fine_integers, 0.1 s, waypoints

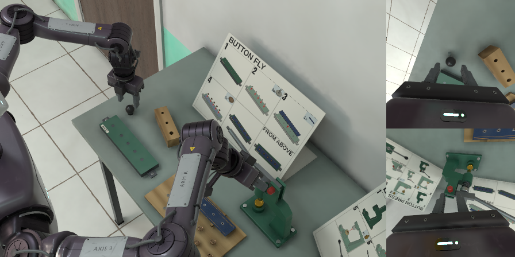R 627 -221 256, 55 -20 -81, -16 93 -34, 26. L 491 340 66, -1 -1 -100, 57 -82 0, 52. Base. Camera 165 -725 1388, 28 52 -80, 88 -47 0
62701,-22120,25642,-3439,25374,-3881,2637,49070,33970,6600,29913,9402,-125,5215,0,0,0

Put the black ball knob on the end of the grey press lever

62723,-22128,25657,-3432,25357,-3870,2637,49022,33774,3119,29903,9389,-105,5215,69,3,1
